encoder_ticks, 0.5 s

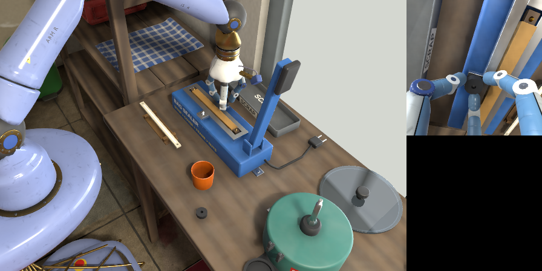R joints -23 50 -39 82 34 61 170, 600 -3 887, -1 1 -100, -98 22 1, 28, tips 0 -21 147, 20 11 147, -20 11 147. Torso joints 518. Base. Camera 112 -604 1562, 39 56 -73, 82 -57 0
1783,2613,1608,2984,2433,2736,3981,28,0,-21,147,20,11,147,-20,11,147,518,0,0,2048

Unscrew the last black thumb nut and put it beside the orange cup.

1840,2584,1710,2981,2341,2710,3465,6,0,-5,140,1,0,137,-1,1,137,519,0,0,2048
